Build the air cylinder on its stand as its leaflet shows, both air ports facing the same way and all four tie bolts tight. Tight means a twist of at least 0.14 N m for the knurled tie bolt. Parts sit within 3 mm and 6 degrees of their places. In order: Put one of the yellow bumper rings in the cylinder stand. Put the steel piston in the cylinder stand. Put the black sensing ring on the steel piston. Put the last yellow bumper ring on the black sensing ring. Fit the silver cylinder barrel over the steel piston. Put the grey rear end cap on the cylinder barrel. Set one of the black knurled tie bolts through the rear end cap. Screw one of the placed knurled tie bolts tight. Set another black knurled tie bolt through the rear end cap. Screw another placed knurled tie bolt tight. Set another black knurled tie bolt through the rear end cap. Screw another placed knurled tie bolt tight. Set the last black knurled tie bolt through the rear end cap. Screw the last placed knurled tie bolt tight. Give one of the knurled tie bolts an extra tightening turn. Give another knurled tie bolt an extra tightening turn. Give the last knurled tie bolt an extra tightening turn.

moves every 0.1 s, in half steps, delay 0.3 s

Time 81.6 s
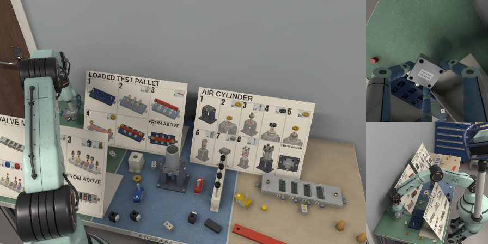C542 R379724512500600501600500502062t500462646i535519646m466519646e401628437

R557440430497506501500i487496497m513496497
R564446433498506499500
R570454435498506499500
R576458437498506499500
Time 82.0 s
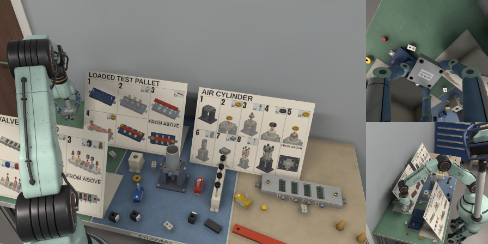C542 R386709496500600501600500498062t500462646i535519646m466519646e406608424

R581464439498506499500
R582468442498504499500
R586470443498504499500
R587474446498506499500
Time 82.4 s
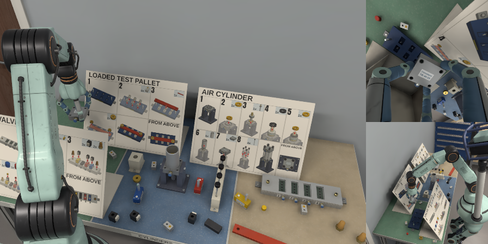C542 R402700482500600501600500493062t500462646i535520646m466519646e414594410

R589476446498506499500
R589478446498506499500t500506499i486497497m513497497
R593482448
R592484450498504499500
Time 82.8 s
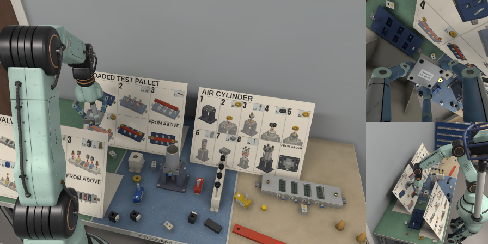C542 R421694470499600501599501490062t500462646i535520646m466519646e421586397

R594486450498506499500
R593488452499506497500
R595490453499506497500
R597492454t500505499i487496497m513498497
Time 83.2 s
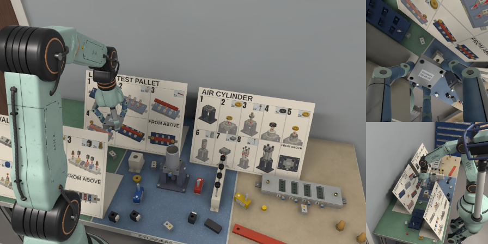C542 R441690459499600500599501486062t500463646i535521646m466520646e426582387

R596494455498504499500
R596496455498506499500t500504499
R598500456499506497500
R596504457501506498500
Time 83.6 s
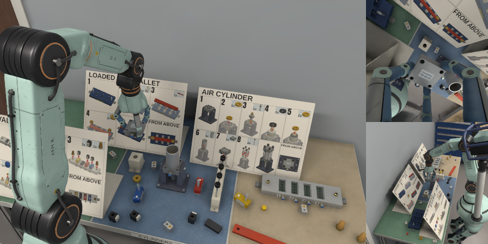C542 R464688448499600500598501482062t500463646i535521646m466520646e430580382

R590512462m514497497
R579518468498504499500
R552524481i487497497
R523526491m513497497
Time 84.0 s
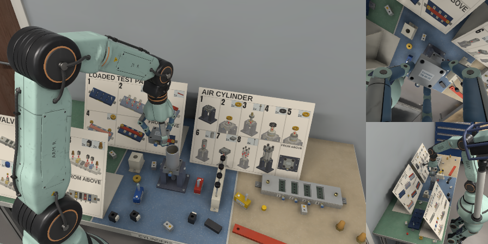C542 R483689439499600501598501478062t500463646i535521646m466520646e434581382

R505516498
hold
R500498500501500498500m514497497
Rt500503499
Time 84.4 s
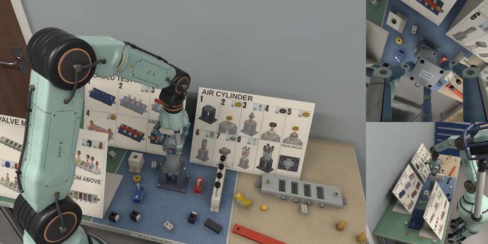C542 R492694436499600500597501477062t500463646i535521646m466520646e440583385

hold
Rm513497497
R497502501
R495506502
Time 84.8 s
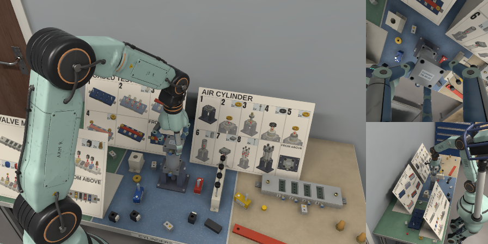C542 R492694436500600500597500477062t500463646i535521646m466521646e440583385

R495508502
R497508501
R500508500
R501508498
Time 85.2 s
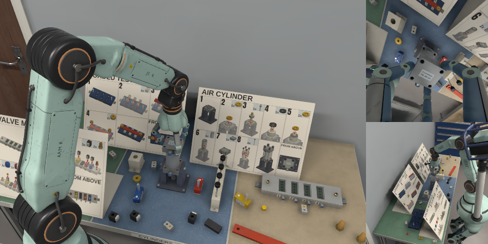C542 R491695436500600500597500477062t500463646i535521646m466521646e440584385

R501510498
R500508500
R500498500
hold
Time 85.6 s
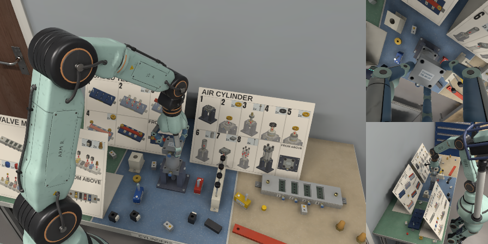C542 R491697436500600500597500477062t500463646i535521646m466521646e441584386

R500500500
hold
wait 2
Ri488497498m511497498
Rt500501500i494499499m505499499
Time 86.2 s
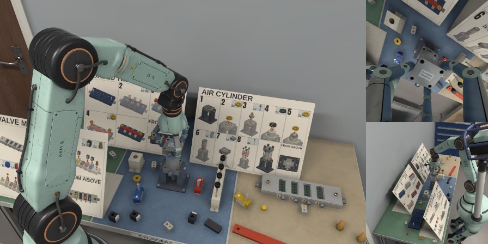C542 R491697436500600500597500477063t500463646i535521646m466521646e441584386

Rt500499500i501500500m499500500
R500496500t500497500i502501500m498501500
R500478500t500495500i504502500m496502500
R501456496t500491500i507504500m493504500
R515448484503508493500i506503500
R531454469507516488500t500506500i494497500m506496500
R548476454510522485500t500512500i490494500m510494500
R560498444511524483500i490494500m510494500
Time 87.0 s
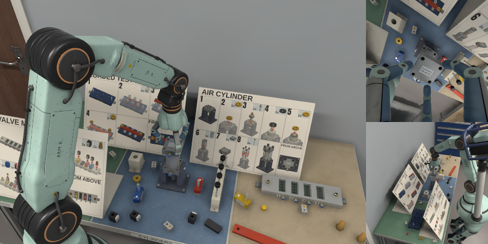C542 R492691435501600500597499476075t500456646i540524646m460523646e438582382

R563514441511524483500t500511500i490494500m510494500
R562522438513526482500t500511500i490494500m510494500
R560530439513526482500t500510500i490494500m510494500
R556536442513524482500t500504500i494497500m505497500
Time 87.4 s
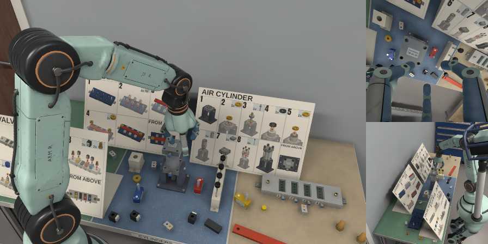C542 R502687427511599506592492462059t500465646i534520646m467519647e436580377

R553546450515522484500t500503500i496497500m505497500
R544548457514522486500t500501500i498499499m502499499
R529544470511518487500t500505499i494497498m506496498
R515536484508512490500t500501500i498499499m502499499
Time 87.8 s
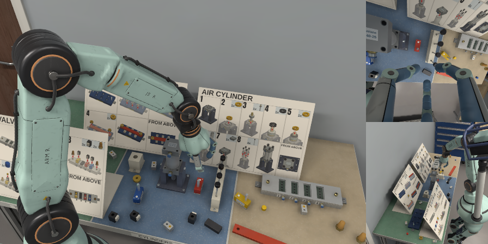C542 R516693414525596513582486444035t500476646i523513647m477513647e438580375

R505522493t500503499i495497498m505497498
Rt500498501i501500501m498501501
hold
Ri502501502
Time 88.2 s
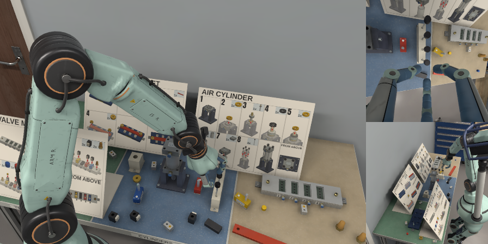C542 R523702407535592518572485433027t500479646i519511645m482510645e444582376

R502500501
R509504505497500507500
R516508508491500518500
R521514508488500525500
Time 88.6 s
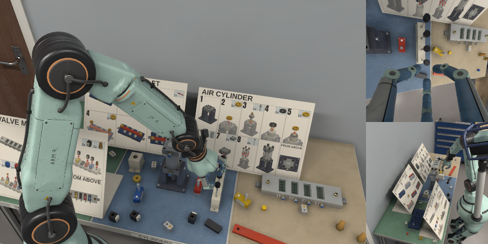C542 R523703407536592518572485432029t500477647i519511646m481511646e444582376

R522518509487500529500
R521522508483500532500
R515526506484500530500
R509528504489500524500
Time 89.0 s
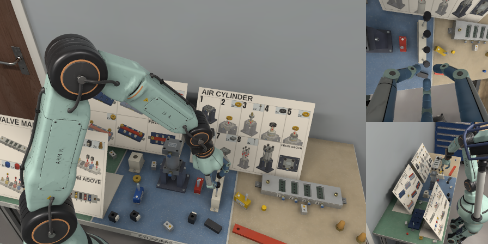C542 R526704408525596513574490433030t500477647i520511647m480511646e450585378

R504528501492500516500
R500528500
R500528500499500502500
R500518500
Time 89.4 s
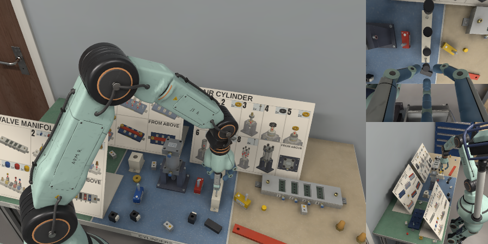C542 R528710410504600502575499434030t500477647i520511647m480511646e463592384

hold
hold
Rt500505500i495497500m504498500
hold
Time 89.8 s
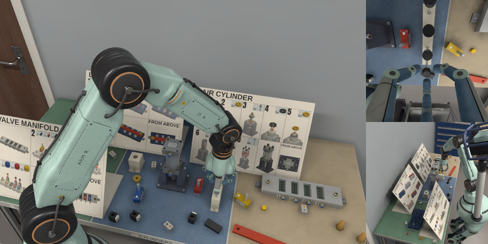C542 R528716410500600500575500434030t500477647i520511647m480511646e467596386

Rt500505500m504498500
Rt500505500i495497500m504498500
Rt500505500i495497500m504498500
Rt500505500i495497500m504498500
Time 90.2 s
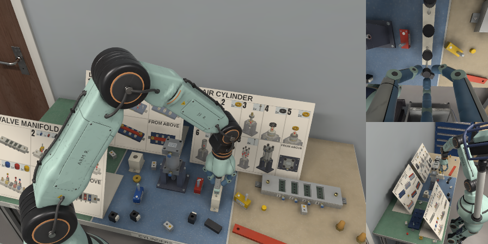C542 R528716409500600500575500434022t500481647i516509647m483510646e467595386

Rt500500499i499500499m504498500
Rt500503498i495497497m503498498
Rt500507496i490494494m508495495
Rt500510496i488493494m509495495
R500496500
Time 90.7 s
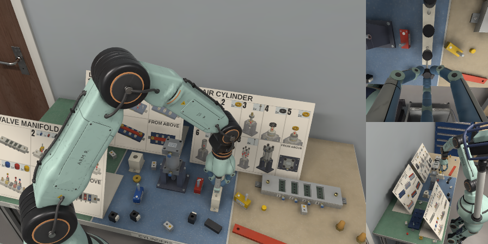C542 R528715410500600500575500434015t500484647i513508647m486508647e467595386

R500478500i490494495
R500458500m509495495
R500444500t500508497
R499436502
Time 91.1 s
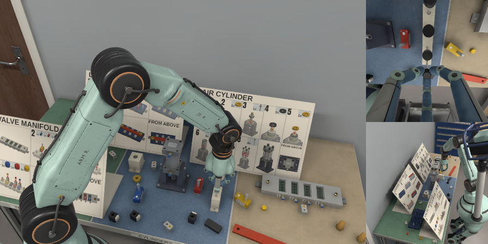C542 R528715410500600500575500434013t500486646i512507647m487508646e467595386

R495436502499496502500
R489436506499488502500
R474432518500478500500
R457432528500472500500
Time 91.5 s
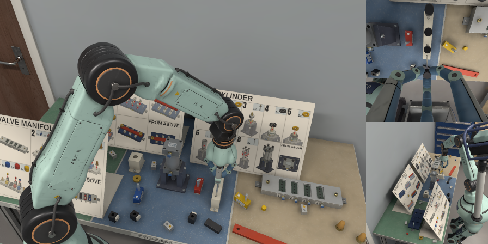C542 R528702410500600500575500434013t500486647i512507647m487508646e462591383

R447434531500468500500
R447436533499466502500t500509495i489492493m510494494
R446438535499466502500t500510495i487491493m512493494
R443438536499466502500t500511495i486490492m513492493
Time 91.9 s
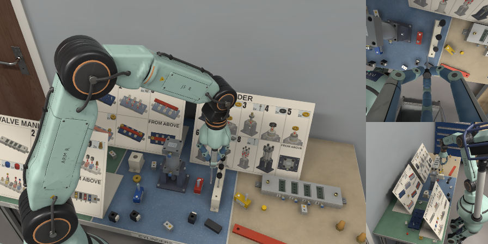C542 R521687414501600500586500448013t500486647i512507647m487508646e452586381

R441440535501466503500t500511495i486491492
R443444536502468501500
R444450534500470500500
R449462532499472502500
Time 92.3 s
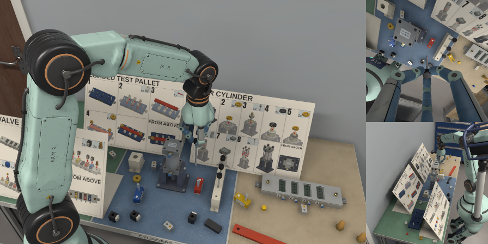C542 R508673422500600500596499472012t500486647i512507647m487507646e441581378

R466486521499480502500
R483506511501482503500t500510495i489492493m511494494
R493510506501452503500t500508496i490493494m509495495
R497504501499416502500
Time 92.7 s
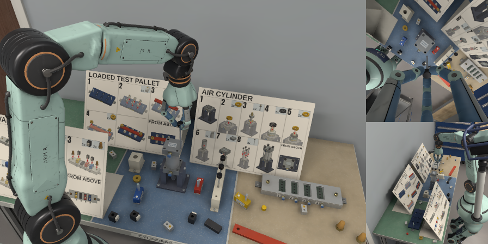C542 R497664429501600500600499494012t500486647i512507647m487507646e432579375

R500500500500398500500
R500500500502400501500t500510495i488492493m511494494
R501500498502440501500t500511494i487491492m512493493
R501500498500480500500i486491492
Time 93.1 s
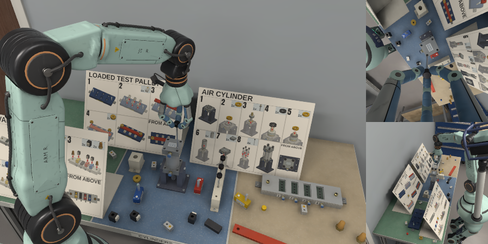C542 R495665430500600500592500539013t500486647i512507647m487507646e432579375

R500500500t500509495i488492493m510493494
Rt500508497i490493495m508495496
hold
R499502502
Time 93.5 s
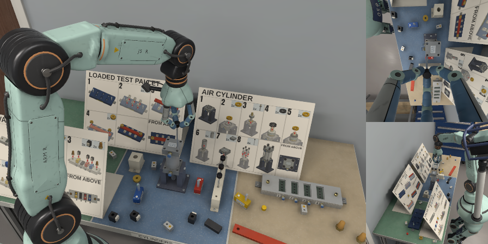C542 R495665429500600500571500570012t500486646i512507647m487507646e432579374

R499506504499500502500
R499508502
R500510500
R500510500
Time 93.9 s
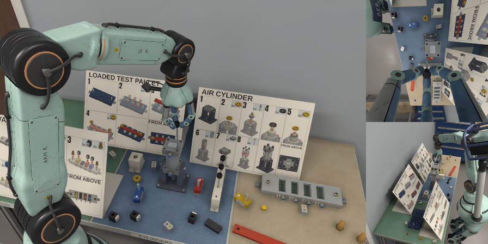C542 R495666430500600500571500570013t500486647i512507647m487507646e432579375

R500508500
hold
R500502500
hold
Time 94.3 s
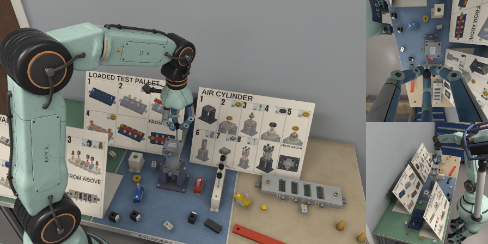C542 R495668430499600500571501570013t500486647i512507647m487507646e433579375

hold
R500518500
R500538500
R500558500
R500566500t500509496i490493494m509494495
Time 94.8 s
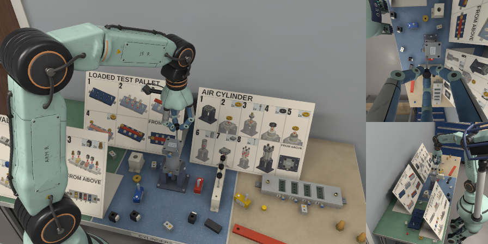C542 R495668430499600500571501570013t500486647i512507647m487507646e433579376

R500568500
R500560500t500510495i488492493m510493494
R500544500t500511494i487491492m512493493
R500526500t500512494
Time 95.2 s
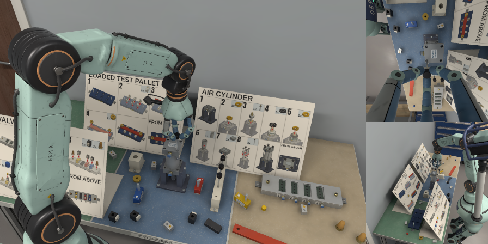C542 R495680430499600500571501570013t500486647i512507647m487507646e436581378

R498512499t500510495i489492493m510494494
Rt500508496i491493494m508495495
hold
Rm508495496
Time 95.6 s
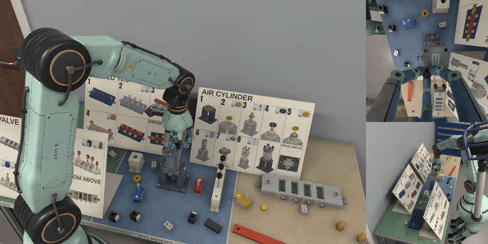C542 R495690430499600500571501570012t500486647i512507647m487507646e439582382

hold
R502502501
R500506500
R500506500
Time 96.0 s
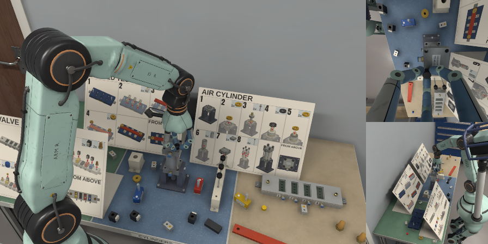C542 R495691430499600500571501570013t500486647i512507647m487507646e439582382

R500506500
R502506501i491494496
R502498501t500511495i489493495m509493495
hold
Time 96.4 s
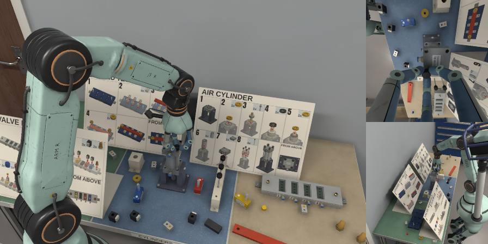C542 R495691430499600500571501570013t500485647i512506646m487507646e440582382

Rt500512495
Rt500511495
hold
hold
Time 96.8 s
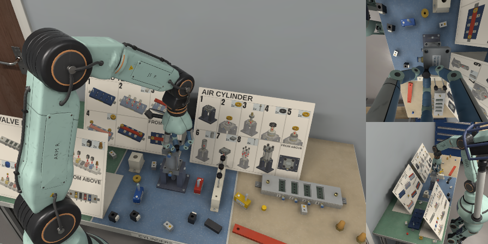C542 R495692430499600500571501570013t500484647i512506647m487507646e440582382

R501500498501540498500t500513494i488493493m510493494
R501500498501580498500m511492494
R501500498498594499500t500514493i488492492
R501500498498596499500t500513494
R501500498500598500500
R500500500500598500500
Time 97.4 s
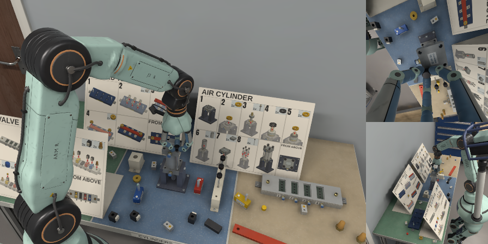C542 R495692430500600500592500538012t500485647i512506647m487507646e439582382

R500500500498598499500
R500500500499596497500
R500500500501598498500
R500500500500596500500
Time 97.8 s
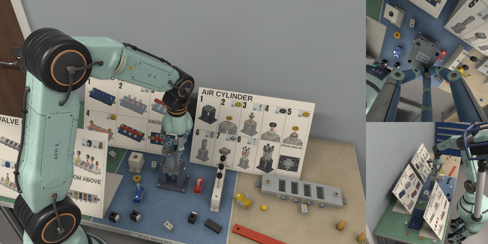C542 R495692430500600500594500466012t500485647i512506646m487507646e440582382

R500500500500598500500m510490493
R500500500498596499500
R499500502498596499500
R499500502501596498500
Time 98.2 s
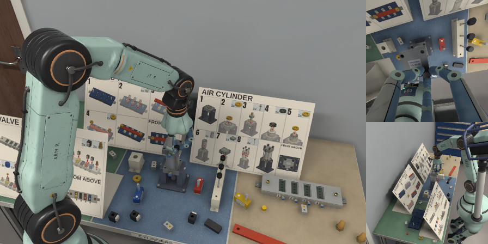C542 R495692429500600500547500412012t500485647i511506646m487507646e440582382

R499500502501598498500
R499500502500592500500t500509495i491493495m508492495
R501500503500554500500t500503499i497498499m503497499
R501500503500506500500t500499500i501500500m499500500
